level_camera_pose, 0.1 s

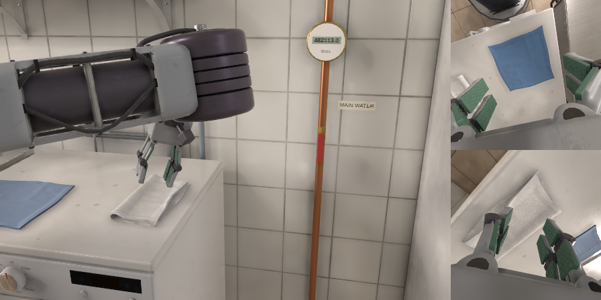R -162 381 933, -32 95 2, -90 -30 -32, 53. L -564 206 942, 0 100 0, -97 0 23, 112. Camera 1321, 0 33 94, 100 1 0
R460595483468595502410470468053 L359551485500600500403500523112

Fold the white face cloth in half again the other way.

R458595481473596501414477454053 L359551486500600500403500523112
